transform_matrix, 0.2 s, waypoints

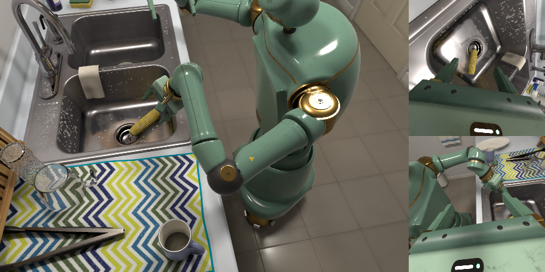R 449 -129 464, -8 85 -52, 99 10 2, 110. L 556 49 247, 55 -24 -80, 49 -69 54, 81. Camera 504 691 976, -10 -57 -82, -98 18 0
right matrix: -0.074 0.994 -0.078 0.449 0.515 0.105 0.850 -0.129 0.854 0.022 -0.520 0.464; gripper: 0.110
left matrix: 0.683 0.485 0.546 0.556 0.682 -0.690 -0.240 0.049 0.261 0.536 -0.803 0.247; gripper: 0.081

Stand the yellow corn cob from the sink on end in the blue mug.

right matrix: -0.074 0.994 -0.078 0.450 0.515 0.105 0.851 -0.129 0.854 0.023 -0.519 0.464
left matrix: 0.676 0.577 0.458 0.563 0.692 -0.710 -0.128 0.009 0.252 0.404 -0.879 0.226; gripper: 0.078
